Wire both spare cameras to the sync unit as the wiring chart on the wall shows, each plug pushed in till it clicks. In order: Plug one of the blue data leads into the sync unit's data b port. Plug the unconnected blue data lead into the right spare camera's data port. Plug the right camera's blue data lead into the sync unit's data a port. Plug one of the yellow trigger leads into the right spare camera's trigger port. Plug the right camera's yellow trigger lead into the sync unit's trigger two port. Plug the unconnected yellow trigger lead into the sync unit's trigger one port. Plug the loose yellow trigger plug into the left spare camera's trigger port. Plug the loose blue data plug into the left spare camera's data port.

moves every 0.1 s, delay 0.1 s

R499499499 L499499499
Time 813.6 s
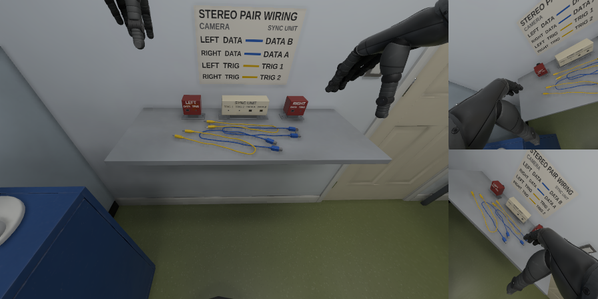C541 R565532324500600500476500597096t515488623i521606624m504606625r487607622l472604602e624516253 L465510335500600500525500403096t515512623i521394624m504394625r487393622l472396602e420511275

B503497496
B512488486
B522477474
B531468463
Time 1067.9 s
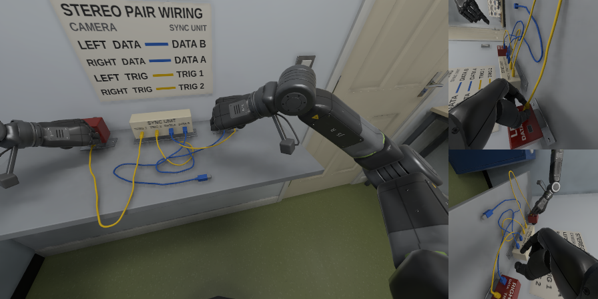C541 R501566347482571568403500475010t515529624i515565625m506544574r490540566l478539560e598566306 L394586352482567572403500475000t516464624i517442625m506456564r491459557l479459552e369547238

L499498508t502479492i503522490m500499498r499499499l500499499
L498499508t502475490i504525488
L496499509t502472488i506527487r500499499
Lt501469485i506529485r500498499
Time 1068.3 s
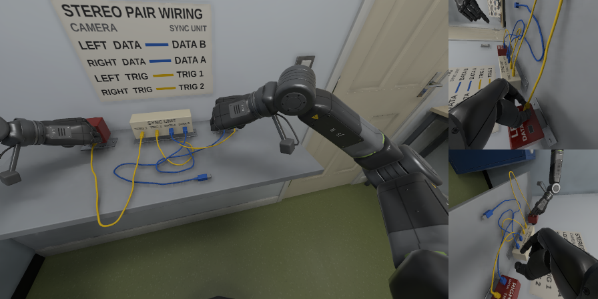C541 R501566347482571568403499475010t515529624i515565625m506544574r490540566l478539560e598566307 L394586353482567572403500475000t517464624i516443625m506455563r490458556l478458551e369548240

L497500507t502467484i507531483
L497500505e501498501
L499500500e500496499
L501500496
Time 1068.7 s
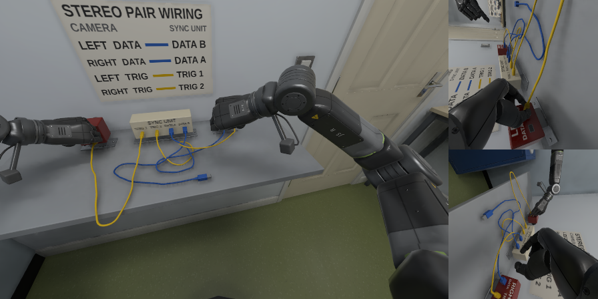C541 R501566347482571568403499475010t515529624i515565625m506544574r490540566l478539560e598566307 L394586353482567572403500475000t517464624i516443625m506455563r490457556l478458551e369547240

L501499495
hold
Lt503471486i506528485
Lt503468484i506531483
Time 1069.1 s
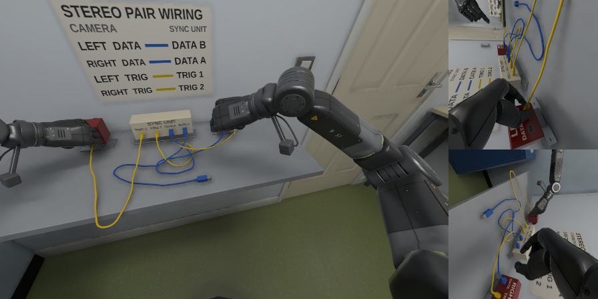C541 R501567347482571568403499475010t515529624i515565625m506544574r490540566l478539560e598566306 L394586352482567572403501475000t515464624i516443625m506455563r490457556l478458551e369547237

hold
Lt502483493i503517493
Lt501500500i499500500
Lt501501500i500499500
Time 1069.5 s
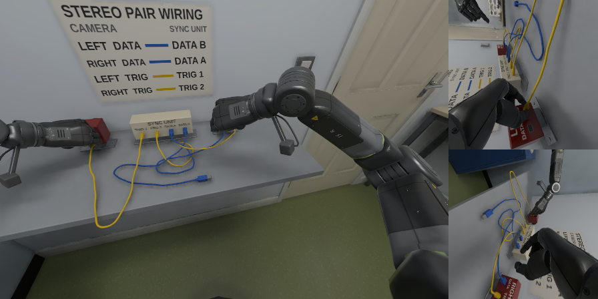C541 R501567347482571568403500475010t515529624i515565625m506544574r490540566l478539560e598566306 L394586352482567572403500475001t514465624i516442625m506455563r490457556l478458551e369547237

Lt501502500i500499500
Lt501502500i500499499
L501499499t501502500i500498499
Lt500506500i499493499m500501504r500502503l500501503
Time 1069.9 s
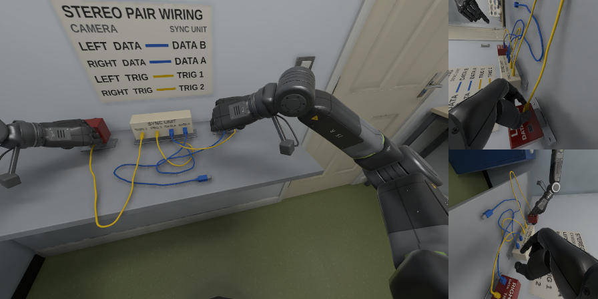C541 R501567347482571568403500475010t515529624i515565625m506544574r490540566l478539560e598566306 L394587352482567572403500475006t515468624i516439625m506455563r490457556l478458551e369547237

Li499493500r500501503
Li500496501m500501508r500502506l501502506
Li500499501m500500505l500501504
L501497499m500499504l500500503
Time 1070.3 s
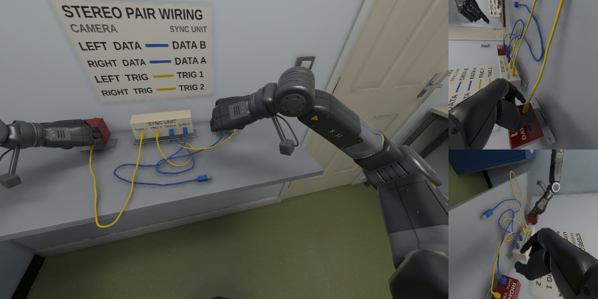C541 R501567347482571568403500475010t515529624i515565625m506544574r490540566l478539560e598566306 L394587352482567572403501475013t515473624i515433626m506456570r490459562l478460557e369547237

L501495498m500500502r500500502l500500502
L501490495500502500500m500500502r500500502
L503484490500504500500m500500502r500500502
L506481484500509500500m500500502r500500502l500500501
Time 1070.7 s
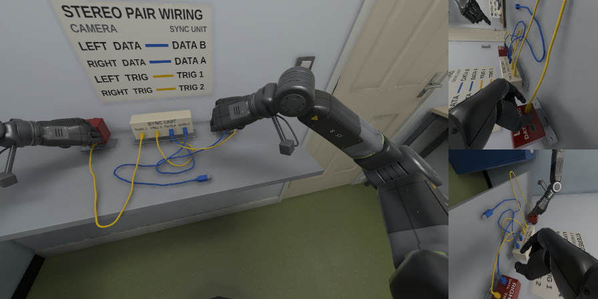C541 R501567347482571568403500475010t515529624i515565625m506544574r490540566l478539560e598566306 L395583350484567572403501477013t515473624i515433626m506456572r490459564l478460558e369547236

L511481479501514500500m500500502
L519485479501518499500
L530492483500520499500
L538497488500521500500l501501501e503501510
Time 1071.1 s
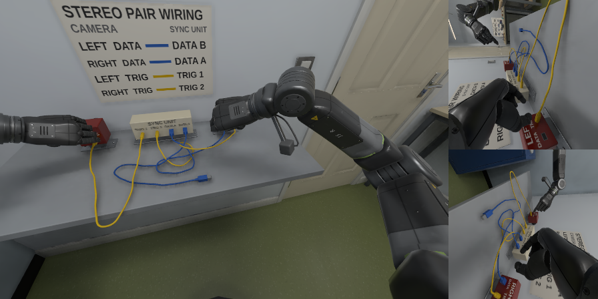C541 R501567347482571568403500475010t515529624i515565625m506544574r490540566l478539560e598566306 L404578343503566575400501503013t515473624i515433626m506456574r490459565l478460559e368548234

L543499490500521500500e505499516
L544500490500521500500e505501515
L544502487500521499500e505504515
L542503487501521499500e506504517
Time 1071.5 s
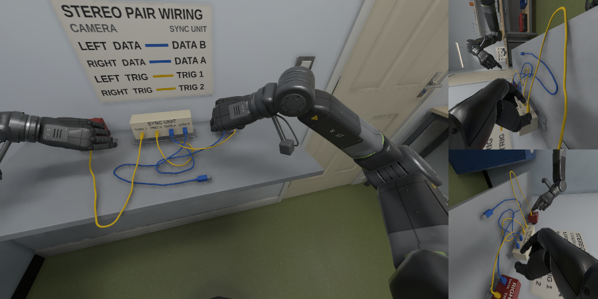C541 R501566347482571568403500475010t515529624i515565625m506544574r490540566l478539560e598566306 L422578338524566571405502531013t515473624i515433626m506456574r490459566l479461560e369548239

L541501488501521500500
L542503489500522500500
L543502491500521500500
L543502491500521499500
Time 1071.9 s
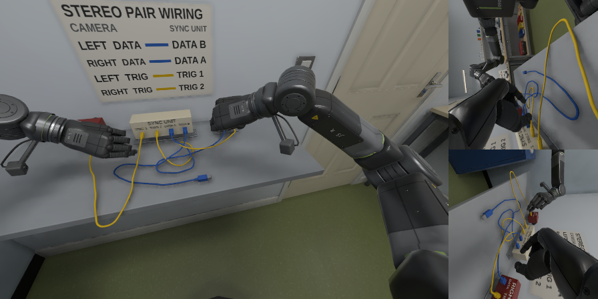C541 R501566347482571568403500475010t515529624i515565625m506544574r490540566l478539560e598566306 L437580335541566563416501554013t515473624i515433626m506456574r490459566l479461560e373550248

L543501491501521499500
L543501491501521500500e518512529
L544500491501521500500e521515531
L543501490500521500500
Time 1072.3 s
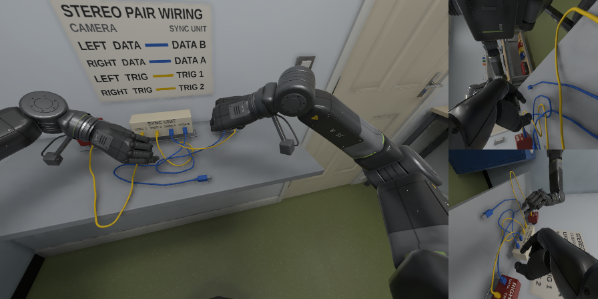C541 R501567347482571568403499475010t515529624i515565625m506544574r490540566l478539560e598566306 L454580331558565549435501576013t515473624i515433626m506456574r490459566l479461560e380554259

L542503491500521500500e526513531
L542504490500519500500e527513529
L539507491500515500500e525511525
L534511491500511500500e520509518
